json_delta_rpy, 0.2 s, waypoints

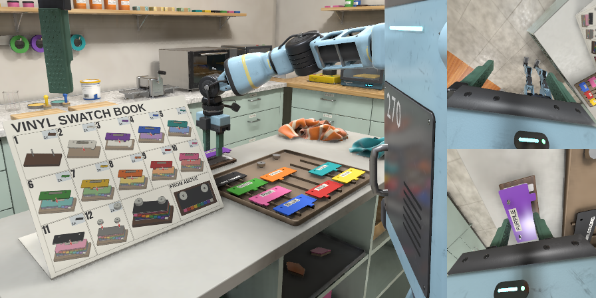R 490 -595 49, 1 0 -100, -82 57 -1, 47. L 449 302 386, 1 0 -100, 0 -100 0, 110. Base. Camera 230 571 434, 18 -94 -30, -98 -19 0

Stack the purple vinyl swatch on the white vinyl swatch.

{"right": {"position": {"x": 1.0, "y": 0.2, "z": -15.0}, "rotation": {"roll": 0.2, "pitch": 0.3, "yaw": 0.0}, "grip": 0.34}, "left": {"position": {"x": 1.8, "y": -1.4, "z": -0.6}, "rotation": {"roll": 0.1, "pitch": 0.1, "yaw": 0.0}}, "base": {"forward": 0.1, "left": 0.1, "turn_left": 0.0}}
